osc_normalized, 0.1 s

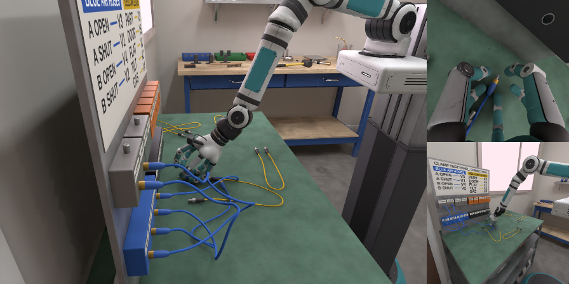R 732 234 32, 67 4 -74, -18 -96 -21, 50, tips 0 -33 147, 31 -10 146, 19 27 147, -20 27 147, -31 -10 147. Base. Camera 638 1001 520, 1 -90 -45, -100 -1 1

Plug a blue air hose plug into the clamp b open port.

[-0.001, 0.002, -0.009, 0.000, 0.000, 0.000, 0.41, 0.000, 0.020, 0.000, -0.015, 0.004, 0.000, -0.010, -0.012, 0.000, 0.010, -0.012, 0.000, 0.022, 0.009, 0.000, 0.000, 0.000, 0.000]
